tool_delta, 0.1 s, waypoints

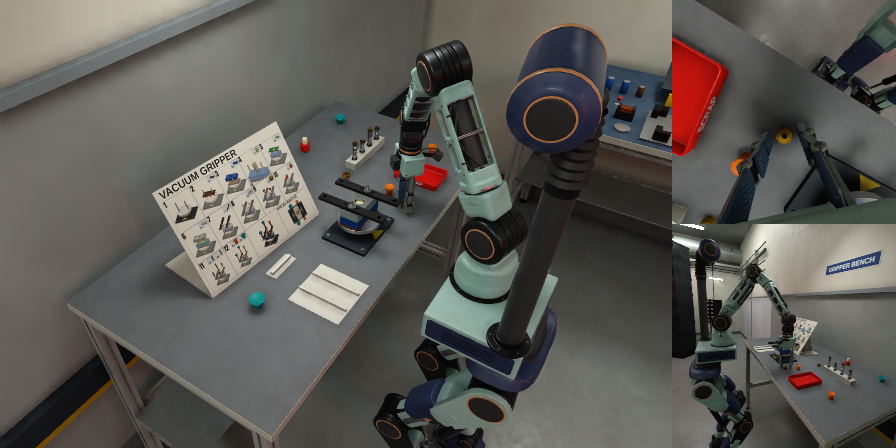R 206 983 1240, 0 100 0, 21 0 -98, 44. Base. Camera 1857, 0 65 76, 100 0 0

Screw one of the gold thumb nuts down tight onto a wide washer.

R500500499500500500460 B500500500
